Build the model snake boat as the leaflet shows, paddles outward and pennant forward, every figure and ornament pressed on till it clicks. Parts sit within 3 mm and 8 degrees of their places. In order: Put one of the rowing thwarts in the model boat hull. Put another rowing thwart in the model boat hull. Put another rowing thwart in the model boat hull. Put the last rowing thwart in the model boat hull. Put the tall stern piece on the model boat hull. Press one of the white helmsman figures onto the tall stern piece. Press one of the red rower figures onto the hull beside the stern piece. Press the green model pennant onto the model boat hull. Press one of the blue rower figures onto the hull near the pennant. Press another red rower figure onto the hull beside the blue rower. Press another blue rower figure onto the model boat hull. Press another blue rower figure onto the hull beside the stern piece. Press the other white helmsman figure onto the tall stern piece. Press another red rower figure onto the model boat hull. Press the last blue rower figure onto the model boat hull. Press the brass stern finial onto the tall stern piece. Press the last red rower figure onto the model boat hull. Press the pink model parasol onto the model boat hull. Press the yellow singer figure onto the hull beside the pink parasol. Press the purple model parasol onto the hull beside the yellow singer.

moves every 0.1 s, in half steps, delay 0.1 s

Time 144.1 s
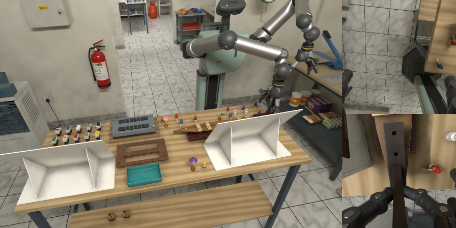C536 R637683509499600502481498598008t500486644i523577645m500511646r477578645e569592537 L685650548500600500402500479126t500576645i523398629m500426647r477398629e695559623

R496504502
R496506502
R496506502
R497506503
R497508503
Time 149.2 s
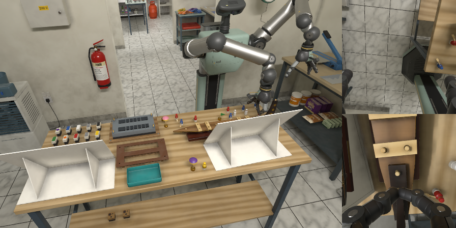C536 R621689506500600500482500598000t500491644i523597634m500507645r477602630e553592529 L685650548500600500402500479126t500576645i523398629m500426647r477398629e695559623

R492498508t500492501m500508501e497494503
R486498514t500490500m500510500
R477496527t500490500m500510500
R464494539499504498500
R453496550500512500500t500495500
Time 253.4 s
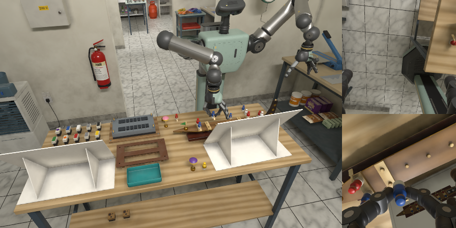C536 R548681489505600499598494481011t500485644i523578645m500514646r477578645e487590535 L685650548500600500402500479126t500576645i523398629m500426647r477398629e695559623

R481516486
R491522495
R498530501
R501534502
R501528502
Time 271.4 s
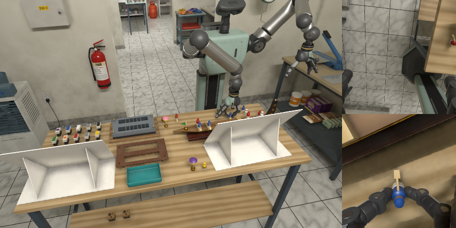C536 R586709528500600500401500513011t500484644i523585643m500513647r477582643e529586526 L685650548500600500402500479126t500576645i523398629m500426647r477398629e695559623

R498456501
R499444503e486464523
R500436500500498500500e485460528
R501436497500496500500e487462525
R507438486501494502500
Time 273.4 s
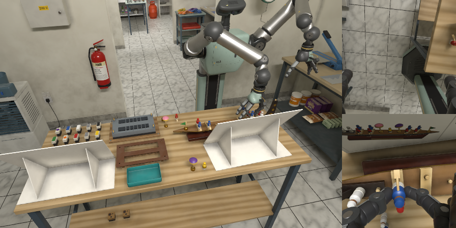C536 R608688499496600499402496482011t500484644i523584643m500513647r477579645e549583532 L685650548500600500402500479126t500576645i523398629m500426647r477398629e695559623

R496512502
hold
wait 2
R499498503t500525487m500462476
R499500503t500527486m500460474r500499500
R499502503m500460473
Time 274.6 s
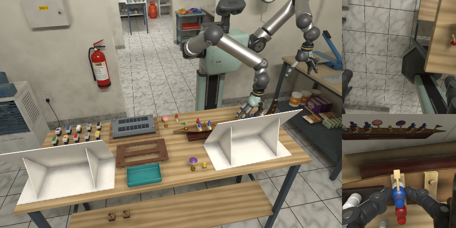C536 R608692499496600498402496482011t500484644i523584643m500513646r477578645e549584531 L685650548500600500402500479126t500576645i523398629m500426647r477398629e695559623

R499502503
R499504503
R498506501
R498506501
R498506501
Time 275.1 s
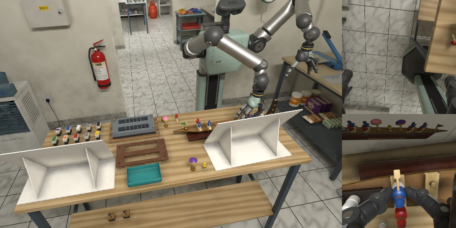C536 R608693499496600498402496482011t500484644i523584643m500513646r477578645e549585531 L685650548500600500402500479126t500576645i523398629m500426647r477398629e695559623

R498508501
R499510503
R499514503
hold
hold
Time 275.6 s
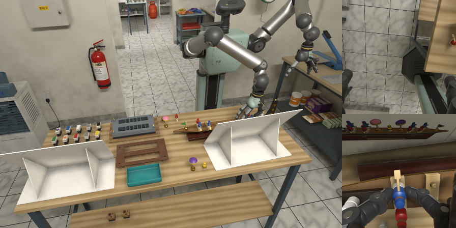C536 R608694499496600498402496482011t500485644i523584643m500513646r477578645e550586531 L685650548500600500402500479126t500576645i523398629m500426647r477398629e695559623

R496510502
R497506503
R499504503
R498500501502500499500
hold
hold
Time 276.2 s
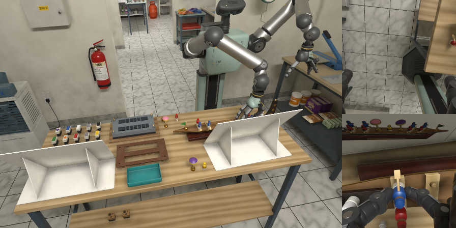C536 R608694499496600499402496482011t500485644i523584643m500513646r477578645e550585531 L685650548500600500402500479126t500576645i523398629m500426647r477398629e695559623

Rt500524488m500462477r500499500
R499500503t500519492m500470484
R499498503t500514495m500476489
Rt500511496m500481492
R499496503t500509496m500484493
Rt500508497m500486494
R498496501t500507498m500488495
Rt500506498m500489496r500501500
hold
Rt500506498i500505497m500490496r500502499
Rt500505498i500506496m500491496r500503499
R499496503i500506496m500491497r500504498
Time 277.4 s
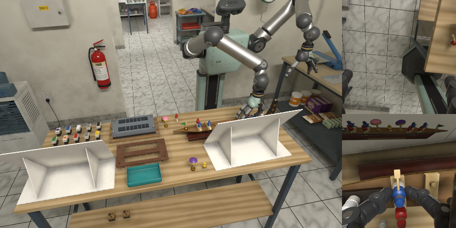C536 R608693499496600499402496482013t500483645i523586642m500514647r477578645e549585531 L685650548500600500402500479126t500576645i523398629m500426647r477398629e695559623

R499494503i500505496r500504498
Rr500504498
R496494502i500505496
Rr500503499
Ri500506496r500502499
R499496503
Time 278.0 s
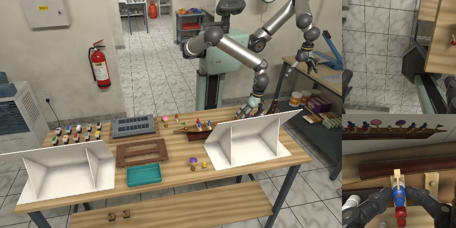C536 R608693499496600499402496482014t500483645i523587641m500515647r477585642e549585531 L685650548500600500402500479126t500576645i523398629m500426647r477398629e695559623

hold
Rt500503499i500502498m500493497
Rt500501500i500498501m500498499
Rt500499500i500497502m500501500
hold
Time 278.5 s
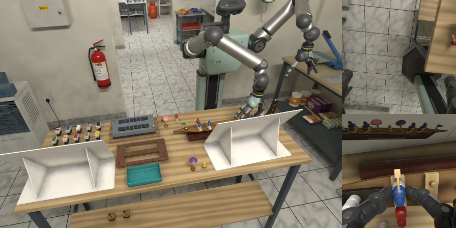C536 R608693499496600499402496482015t500483645i523588641m500516648r477585641e549585531 L685650548500600500402500479126t500576645i523398629m500426647r477398629e695559623

Rt500499500
R496498502t500498500m500501500
Rt500496500m500503500
Rt500493500i500507495m500507499r500506497
Rt500495500i500509494m500505499r500511493
Rt500497500i500513490r500513491
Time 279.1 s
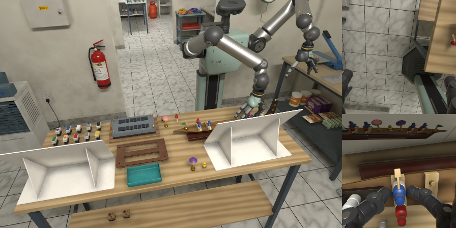C536 R608692499496600499402496482025t500478645i523588641m500521647r477589640e549585531 L685650548500600500402500479126t500576645i523398629m500426647r477398629e695559623

hold
Ri500506495r500507494
Ri500504496r500505496
Ri500504497
Ri500504497
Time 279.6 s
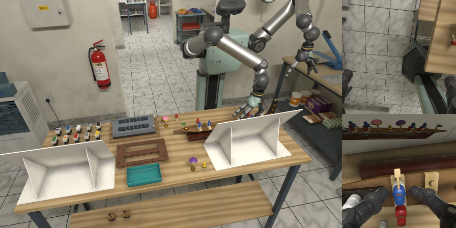C536 R608692499496600499402496482028t500476645i523595635m500522647r477601630e549585531 L685650548500600500402500479126t500576645i523398629m500426647r477398629e695559623

hold
Ri500504497
Ri500504496
hold
Ri500504496
Ri500503498
hold
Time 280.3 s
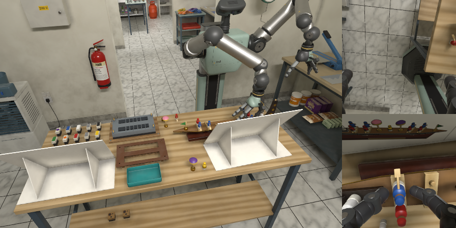C536 R608692499496600499402496482028t500476645i523599632m500522647r477602629e549585531 L685650548500600500402500479126t500576645i523398629m500426647r477398629e695559623

R497490503i500504496
R497480503i500502498
R496468502
R496456502
R499452503
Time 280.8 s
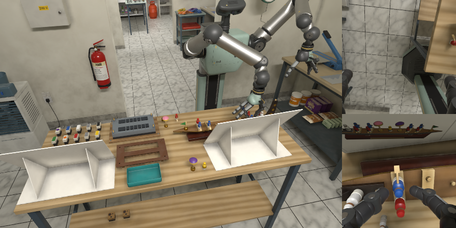C536 R608686499496600499402496482028t500476645i523602629m500522647r477602629e548581533 L685650548500600500402500479126t500576645i523398629m500426647r477398629e695559623

R499452509
R500460530500504500500
R501466554500508500500
R501476571500518500500
R502484577499528498500
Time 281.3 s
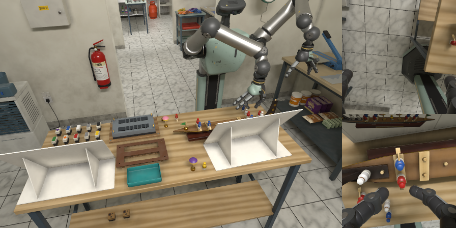C536 R609676509497600499401496489028t500476645i523602629m500522647r477602629e544575536 L685650548500600500402500479126t500576645i523398629m500426647r477398629e695559623

R505498576499534498500
R507512570501536497500
R510526565501534497500
R511534563501534497500e513520490
R511540558501534497500e519526488
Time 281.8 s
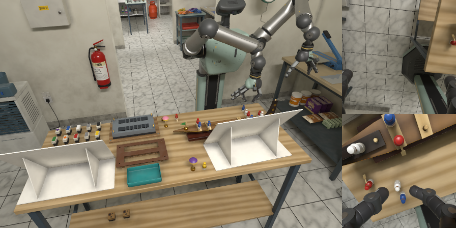C536 R611681528498600499402499522028t500476645i523603629m500522647r477602629e543577534 L685650548500600500402500479126t500576645i523398629m500426647r477398629e695559623

R511546552501534497500
R507548538501534497500
R506552530501532497500
R504548520499520498500
R503542512499508498500
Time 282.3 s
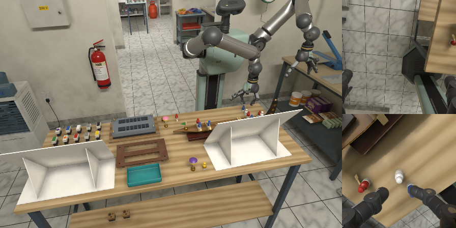C536 R614694537500600500412500548028t500476645i523603629m500523647r477602629e548587529 L685650548500600500402500479126t500576645i523398629m500426647r477398629e695559623

R501530508
R500518504500502500500
R499506503
hold
R496498502
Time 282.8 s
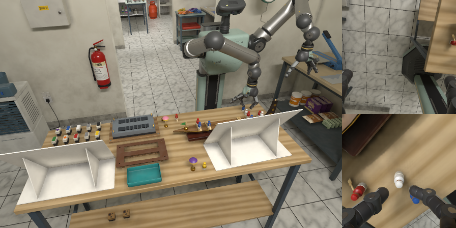C536 R615699538500600500413500550028t500476645i523603629m500523647r477602629e550590528 L685650548500600500402500479126t500576645i523398629m500426647r477398629e695559623

hold
hold
hold
R498502501500498500500
R496508500
R496520500
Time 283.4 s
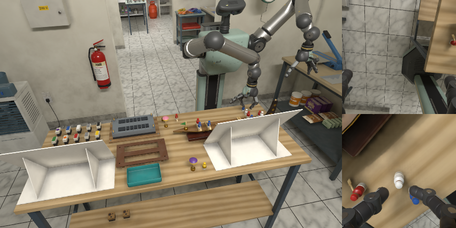C536 R614700538500600500413500549028t500476645i523603629m500523647r477602629e550591528 L685650548500600500402500479126t500576645i523398629m500426647r477398629e695559623

R496530502
R498530501500500500500
R499524503
R499518503
R498514501
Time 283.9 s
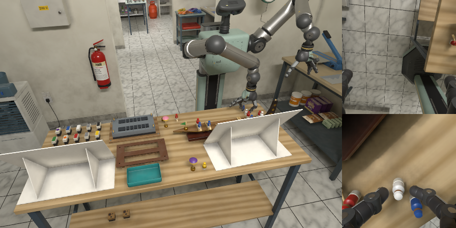C536 R614707538500600500413500549028t500476645i523603629m500523647r477602629e552595526 L685650548500600500402500479126t500576645i523398629m500426647r477398629e695559623

R498510501
R499506503
R499504503
R499504503
hold
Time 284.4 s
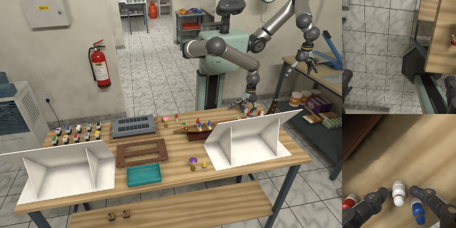C536 R614710538500600500413500549028t500476645i523603629m500523647r477602629e553597526 L685650548500600500402500479126t500576645i523398629m500426647r477398629e695559623

R496498502
hold
hold
Rt500502500m500498500
Rt500505500m500495500
Rm500495500
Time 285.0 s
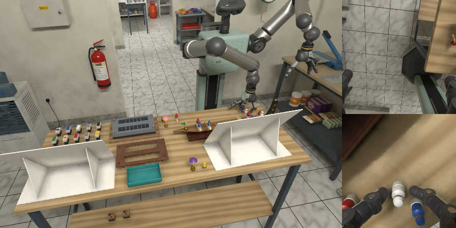C536 R614710538500600500413500549026t500478645i523603629m500521647r477602629e552597526 L685650548500600500402500479126t500576645i523398629m500426647r477398629e695559623

Rt500505500m500495500
Rt500505500m500494500
Rt500505500m500494500
Rt500505500m500494500
Rt500504498i500499501m500493497
Rt500511495i500495504m500483492r500497502
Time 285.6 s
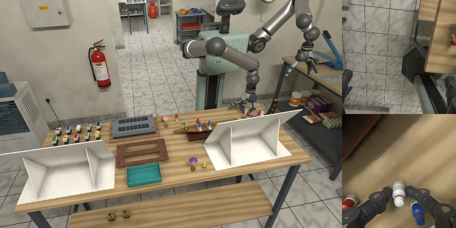C536 R614710538500600500413500549014t500483646i523602629m500515648r477602629e552597526 L685650548500600500402500479126t500576645i523398629m500426647r477398629e695559623

R498500501t500517491i500494505m500473485r500494505
Rt500519491i500494505m500473485r500494505
Ri500494505m500472485r500494505
Ri500494505r500494505
Ri500493505r500493505
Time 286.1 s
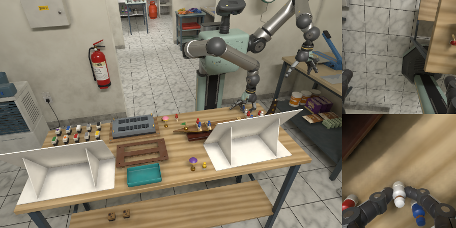C536 R614710538500600500413500549011t500485644i523595635m500514646r477595635e552597526 L685650548500600500402500479126t500576645i523398629m500426647r477398629e695559623

Ri500493504r500493505
hold
Ri500494503r500496502
Ri500493504r500498501
hold
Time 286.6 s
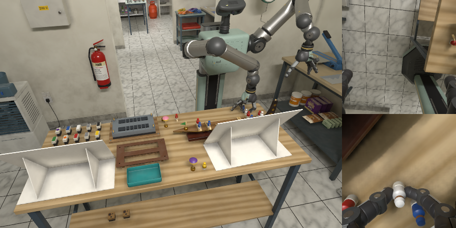C536 R614710538500600500413500549011t500485644i523585642m500514646r477587641e552597526 L685650548500600500402500479126t500576645i523398629m500426647r477398629e695559623

Ri500494503r500496502
hold
hold
R498494501i500498501r500497502
R498486501e500488504
R497476503e497480508
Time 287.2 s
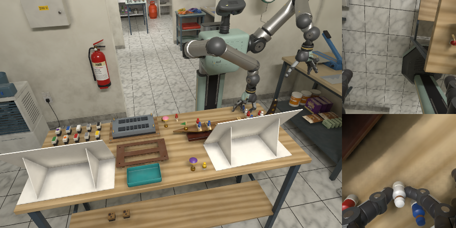C536 R614709538500600500413500549011t500485644i523579645m500514646r477582643e552596526 L685650548500600500402500479126t500576645i523398629m500426647r477398629e695559623

R497466503r500500499
R496456502
R496448502
R498444501500502500500r500497501
R497444499500506500500
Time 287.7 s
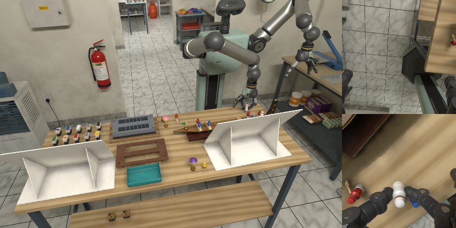C536 R614698538500600500413500549011t500485644i523578645m500514646r477582643e549588529 L685650548500600500402500479126t500576645i523398629m500426647r477398629e694559623

R499444487502518499500
R498446475503530501500
R497452467503536501500
R497456460501536502500
R499462455500536500500
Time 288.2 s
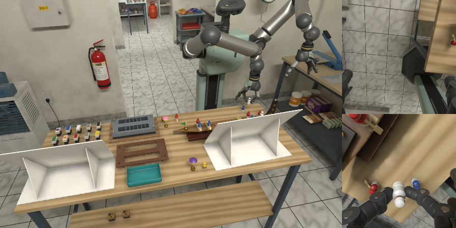C536 R614684532500600501427499568011t500485644i523578645m500514646r477578645e544583530 L685650548500600500402500479126t500576645i523398629m500426647r477398629e694559623

R500470452500538500500
R499474451503536501500
R500478448503536501500e508498503
R502486447501536502500
R505494448501536502500
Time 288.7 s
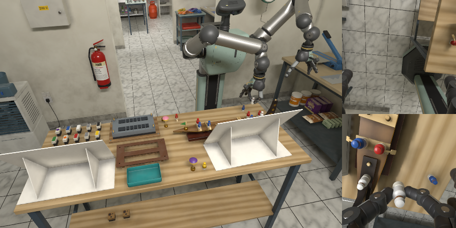C536 R615677518500600503454497589011t500485644i523578645m500514646r477578645e544583531 L685650548500600500402500479126t500576645i523398629m500426647r477398629e694559623

R506510448500536500500
R506526448500534500500
R504538464500524500500
R501540482498512501500
R498540496498504501500
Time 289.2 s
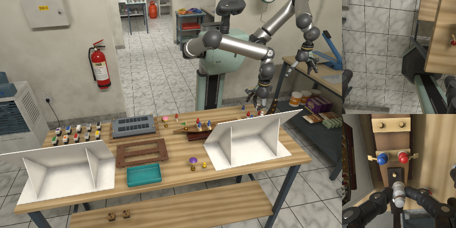C536 R617683505500600504481496598011t500485644i523578645m500514646r477578645e549591528 L685650548500600500402500479126t500576645i523398629m500426647r477398629e694559623

R499534503
R497526503
R496514502
R496506502
hold
